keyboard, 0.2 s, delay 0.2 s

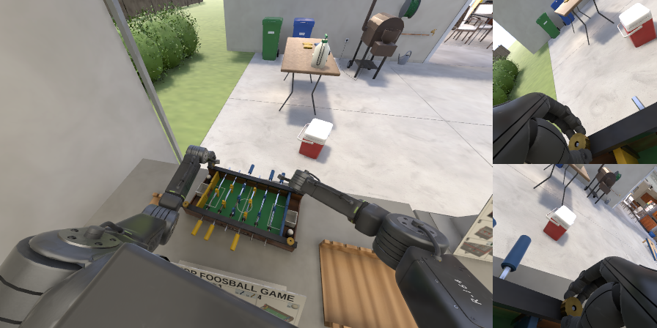R 241 647 417, -1 100 0, 64 0 77, 16, tips 9 24 103, 20 51 105, 3 54 105, -8 36 47, -18 36 43. L -178 646 565, 0 100 1, -9 1 -100, 16, tips 13 -24 104, 20 -51 105, 5 -54 105, -8 -36 47, -18 -35 43. Base. Camera 747, 0 75 66, 100 0 0

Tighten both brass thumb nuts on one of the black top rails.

R> d1 r1 w1 q4 l1 z2 thumb -6 -12 2 index 1 6 1 middle -1 7 2 L> d1 r1 q4 z2 thumb 4 11 3 index 1 -5 2 middle 0 -6 2
